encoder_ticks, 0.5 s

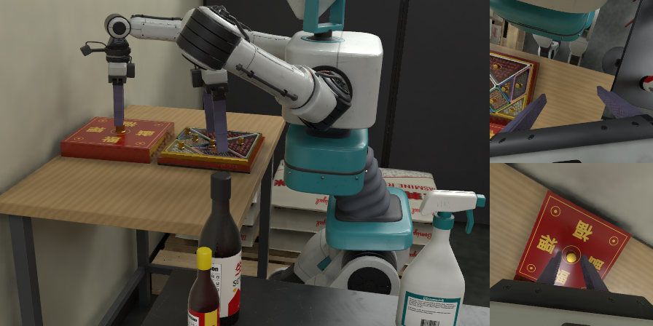R joints 97 7 -90 39 93 -95 12, 630 -122 79, 3 1 -100, 34 -94 0, 48. L joints 130 45 -103 129 -54 85 101, 285 148 143, -8 -3 -100, -39 92 0, 128. Torso joints 263. Base. Camera 3 1379 562, 16 -92 -36, -98 -18 3
3151,2132,1026,2487,3106,972,2181,48,3522,2563,877,3511,1436,3015,3203,128,263,0,0,2048

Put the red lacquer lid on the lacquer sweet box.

3135,2146,1025,2516,3095,991,2195,48,3522,2564,877,3511,1436,3015,3202,128,263,0,0,2048
